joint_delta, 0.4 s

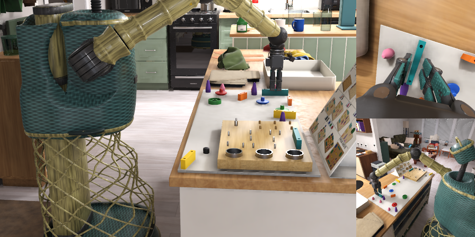R joints 125 -16 34 69 -23 -59 46, 811 226 55, 0 0 -100, -4 -100 0, 30. Torso joints 504. Base. Camera 577 -1916 562, -10 95 -30, 100 10 -2

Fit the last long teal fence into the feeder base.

R493498494504499512501500
